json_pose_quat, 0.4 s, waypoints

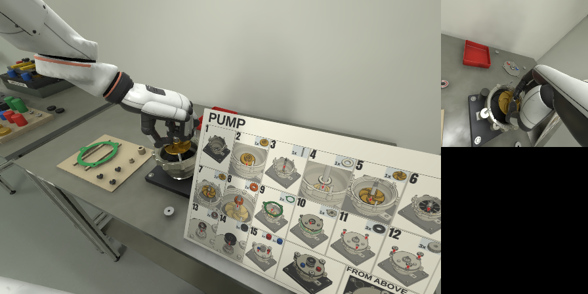R 538 -8 986, 3 -5 -100, 53 -85 6, 4, tips 26 47 155, 26 82 158, 9 64 89, -14 61 79, -31 59 72. Camera 136 -216 1321, 76 17 -63, 18 -98 -5
{"arm": {"position": [0.538, -0.008, 0.986], "rotation": [0.027, 0.961, 0.276, 0.009], "gripper": 0.004, "thumb": [0.026, 0.047, 0.155], "index": [0.026, 0.082, 0.158], "middle": [0.009, 0.064, 0.089], "ring": [-0.014, 0.061, 0.079], "little": [-0.031, 0.059, 0.072]}}

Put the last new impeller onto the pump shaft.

{"arm": {"position": [0.538, -0.008, 0.977], "rotation": [0.028, 0.961, 0.275, 0.009], "gripper": 0.000, "thumb": [0.028, 0.064, 0.147], "index": [0.029, 0.065, 0.148], "little": [-0.031, 0.059, 0.073]}}
